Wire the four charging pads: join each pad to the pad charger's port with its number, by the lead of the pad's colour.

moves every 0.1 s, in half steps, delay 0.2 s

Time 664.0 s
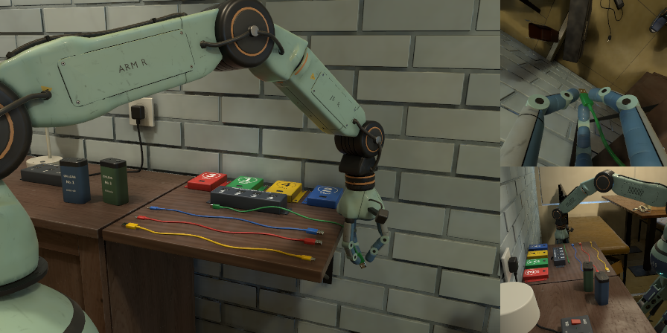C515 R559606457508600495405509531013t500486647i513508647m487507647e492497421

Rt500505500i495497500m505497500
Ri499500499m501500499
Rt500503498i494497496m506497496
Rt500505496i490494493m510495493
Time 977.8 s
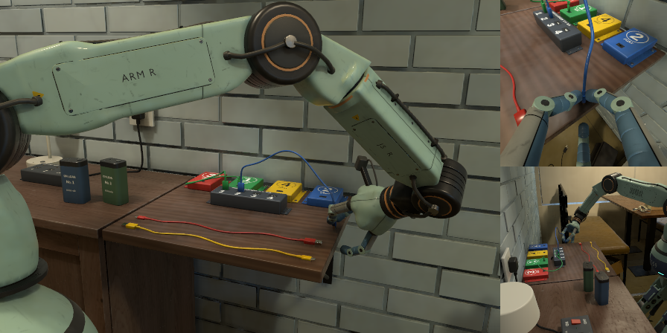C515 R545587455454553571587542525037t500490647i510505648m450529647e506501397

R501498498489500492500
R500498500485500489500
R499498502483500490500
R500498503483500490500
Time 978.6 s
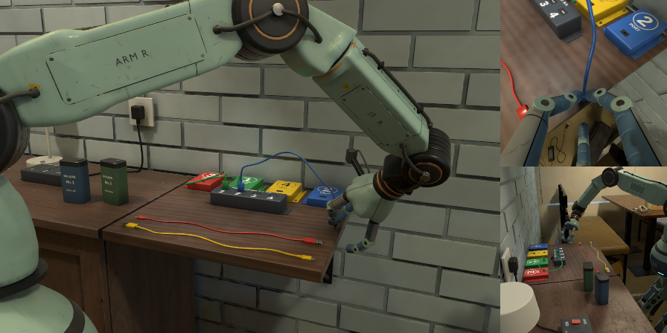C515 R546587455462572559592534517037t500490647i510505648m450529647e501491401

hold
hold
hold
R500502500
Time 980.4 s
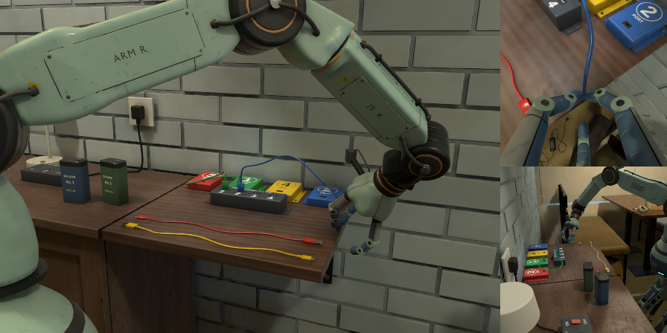C515 R547587453463574556593533517037t500490647i510505648m450529647e501490400

R497496508502500504500
R494498508502500504500
R492500511503500502500
R492500511
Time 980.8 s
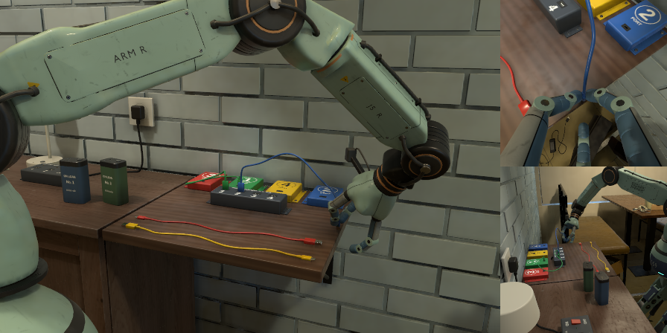C515 R546586454462573557592534517037t500490647i510505648m450529647e501491401

R494502508503500502500
R496502505
R500504503497500498500
R500504503492500494500
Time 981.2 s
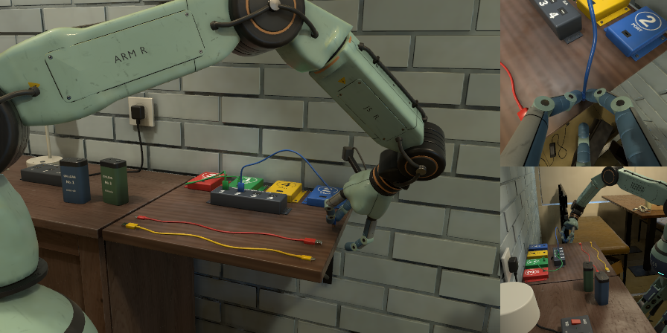C515 R545587456461571559592535518037t500490647i510505648m450529647e501491402

R499500502485500489500
R500498500482500487500
R500498500481500486500
R500498500478500486500
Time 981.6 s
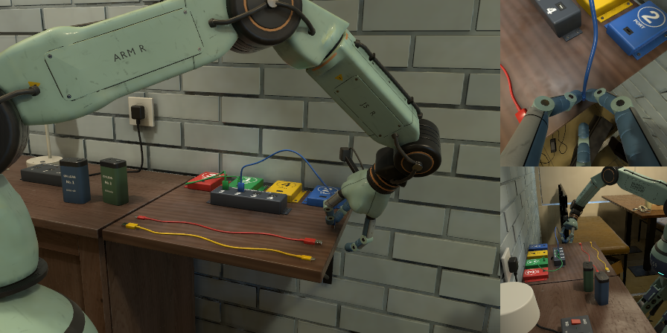C515 R545587456465578553594532515037t500490647i510505648m450529647e498487404

R500498500478500486500
R499498502481500486500
R499496502482500487500
R499498502483500490500
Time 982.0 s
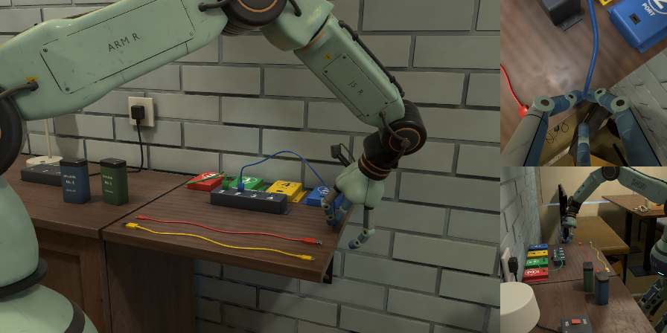C515 R545587456474588540597524511037t500490647i510505648m450529647e494482407

R499498502486500492500
R500500500490500493500
hold
hold
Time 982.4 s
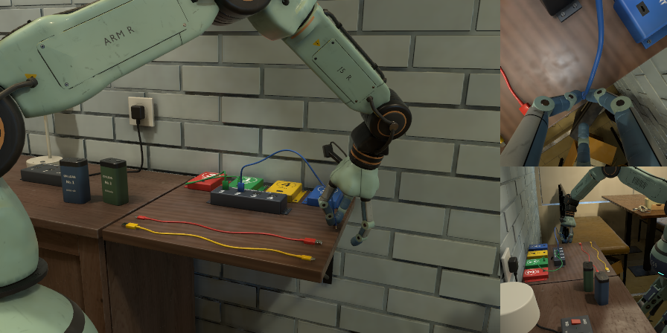C515 R545587456481593530598518509037t500490647i510505648m450529647e491479410

hold
hold
R501502498
hold
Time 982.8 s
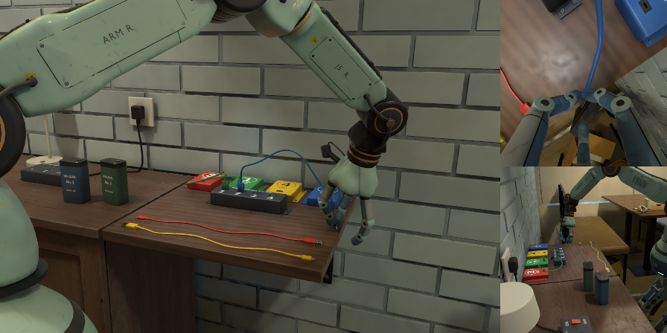C515 R545587456481594529598517508037t500490647i510505648m450529647e491479410

R502504497
R501504496
R504502495
R504502495
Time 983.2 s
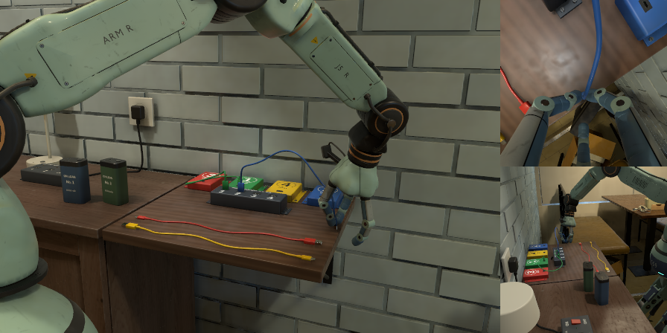C515 R545587455481594529598517508037t500490647i510505648m450529647e491479409

R502502497498500499500
R500502500492500497500
R499500502487500493500
R499498502485500489500
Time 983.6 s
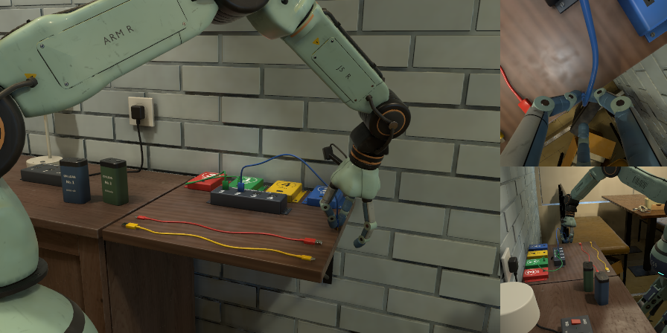C515 R546587454482594528598516508037t500490647i510505648m450529647e491479410

R499498502485500489500
R499500502487500491500
R499500502490500493500
hold
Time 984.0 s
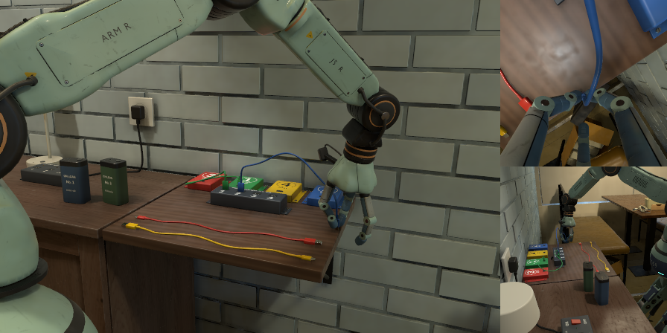C515 R546587454489598518599510507037t500490647i510505648m450529647e488477413

hold
R498484496499504502500
R495466489497508500500
R491460481496514499500
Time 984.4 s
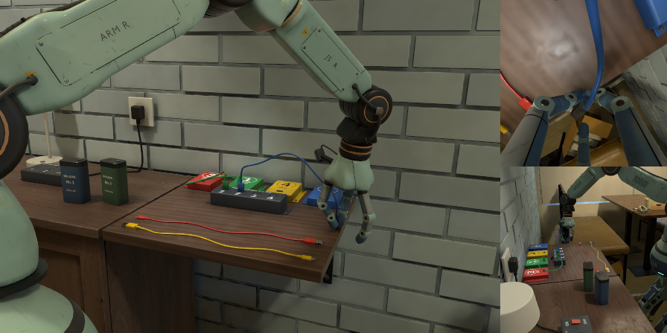C515 R546587454491599514599508506037t500490647i510505648m450529647e487476413

R487462473496520499500
R483470468496526499500
R478478462494530498500
R473484458494532498500
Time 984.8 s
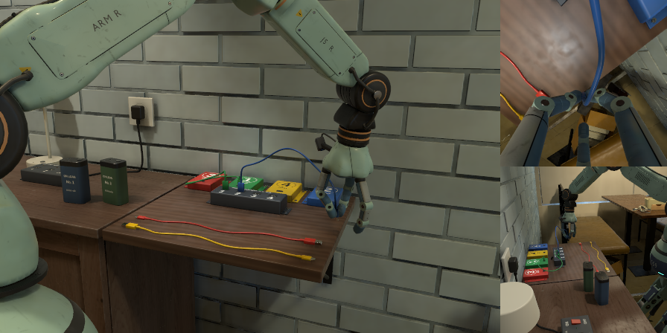C515 R544578450493599513599508493037t500490647i510505648m450529647e482468410

R471488454494532498500
R470492453494532498500
R468494455496532499500
R466496455496532499500
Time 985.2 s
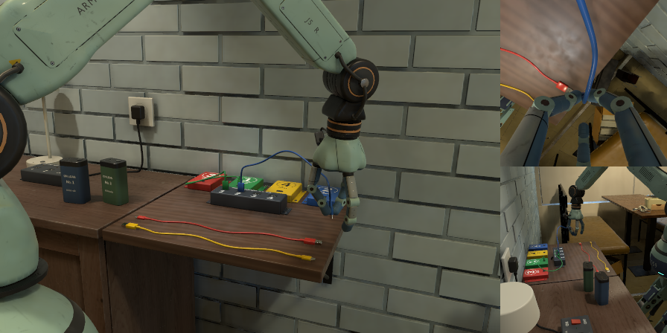C515 R538575440498599510595505469037t500490647i510505648m450529647e475459406

R460500456493532500500
R453504456492532501500
R446508458493532503500
R441510459493532503500
